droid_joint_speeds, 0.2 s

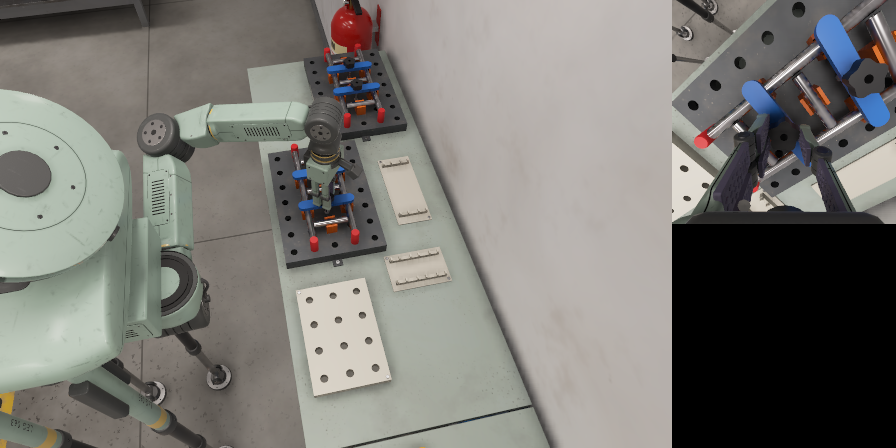R joints -93 107 69 110 67 103 15, 575 236 101, 0 0 -100, 62 79 0, 32. Torso joints 580. Base. Camera 462 -431 1006, 11 54 -84, 98 -20 0

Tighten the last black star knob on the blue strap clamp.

[0.00, -0.02, -0.01, 0.02, 0.02, 0.01, 2.04, 1.00, 0.004, 0.000, 0.000, 0.00]
